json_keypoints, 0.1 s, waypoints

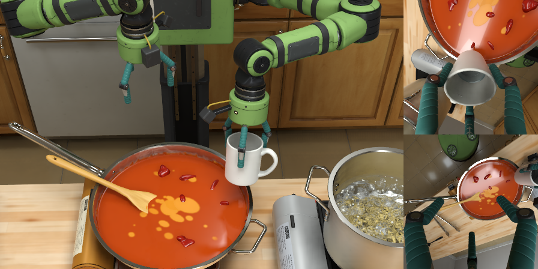R 433 -73 1301, 0 0 -100, 0 100 0, 102. L 503 140 1161, 24 -6 -97, -67 -74 -12, 77. Camera 1436 43 2192, -69 0 -72, 2 100 -1
{"right": {"points": [433.2, -73.1, 1420.6, 433.2, -134.1, 1300.6, 433.1, -12.1, 1300.6]}, "left": {"points": [474.5, 147.1, 1277.5, 471.1, 104.1, 1155.5, 535.5, 175.3, 1166.9]}}

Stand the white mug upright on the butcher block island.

{"right": {"points": [432.7, -73.2, 1420.9, 432.7, -134.2, 1300.8, 432.6, -12.2, 1300.9]}, "left": {"points": [461.5, 180.4, 1273.9, 452.1, 145.8, 1152.6, 495.9, 212.6, 1156.5]}}
